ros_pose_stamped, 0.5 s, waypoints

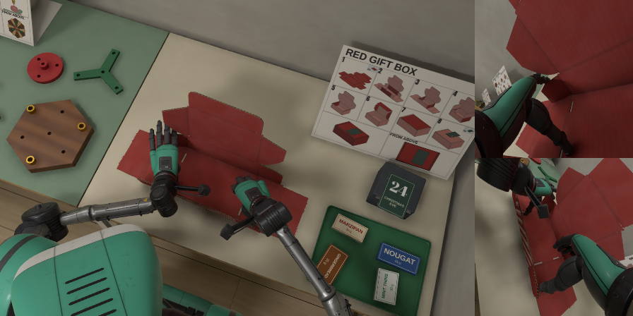R 434 -142 105, 0 -1 -100, 73 69 -1, 84, tips 15 -2 124, 21 96 125, 4 96 125, -12 96 122, -27 95 107. L 525 105 37, 40 17 -90, -81 -38 -44, 96, tips 15 31 113, 21 -123 115, 4 -154 102, -17 -145 98, -39 -123 85. Base. Camera 91 -219 1226, 38 12 -92, 34 -94 2
right_pose: {position: {x: 0.4341, y: -0.1420, z: 0.1052}, orientation: {x: 0.395, y: 0.919, z: -0.004, w: 0.000}}
right_gripper: {position: 0.0837}
right_thumb: {thumb_x: 0.0151, thumb_y: -0.0024, thumb_z: 0.1243}
right_index: {index_x: 0.0208, index_y: 0.0963, index_z: 0.1253}
right_middle: {middle_x: 0.0042, middle_y: 0.0963, middle_z: 0.1252}
right_ring: {ring_x: -0.0124, ring_y: 0.0964, ring_z: 0.1218}
right_little: {little_x: -0.0270, little_y: 0.0951, little_z: 0.1069}
left_pose: {position: {x: 0.5255, y: 0.1051, z: 0.0371}, orientation: {x: -0.821, y: 0.524, z: -0.125, w: 0.186}}
left_gripper: {position: 0.0960}
left_thumb: {thumb_x: 0.0148, thumb_y: 0.0310, thumb_z: 0.1133}
left_index: {index_x: 0.0210, index_y: -0.1234, index_z: 0.1153}
left_middle: {middle_x: 0.0042, middle_y: -0.1541, middle_z: 0.1016}
left_ring: {ring_x: -0.0174, ring_y: -0.1446, ring_z: 0.0976}
left_little: {little_x: -0.0385, little_y: -0.1232, little_z: 0.0846}
base: {forward: 0.0000, left: 0.0000, turn_left: 0.000}

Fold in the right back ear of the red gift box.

right_pose: {position: {x: 0.4788, y: -0.2486, z: 0.0988}, orientation: {x: 0.324, y: 0.945, z: 0.040, w: 0.019}}
right_gripper: {position: 0.0839}
right_thumb: {thumb_x: 0.0152, thumb_y: -0.0027, thumb_z: 0.1242}
right_index: {index_x: 0.0215, index_y: 0.0966, index_z: 0.1254}
right_middle: {middle_x: 0.0045, middle_y: 0.0971, middle_z: 0.1253}
right_ring: {ring_x: -0.0124, ring_y: 0.0966, ring_z: 0.1218}
right_little: {little_x: -0.0275, little_y: 0.0974, little_z: 0.1058}
left_pose: {position: {x: 0.5273, y: 0.1074, z: 0.0212}, orientation: {x: -0.819, y: 0.520, z: -0.129, w: 0.205}}
left_thumb: {thumb_x: 0.0186, thumb_y: 0.0280, thumb_z: 0.1157}
left_index: {index_x: 0.0218, index_y: -0.1237, index_z: 0.1148}
left_middle: {middle_x: 0.0040, middle_y: -0.1576, middle_z: 0.0966}
left_ring: {ring_x: -0.0174, ring_y: -0.1445, ring_z: 0.0976}
left_little: {little_x: -0.0384, little_y: -0.1233, little_z: 0.0845}
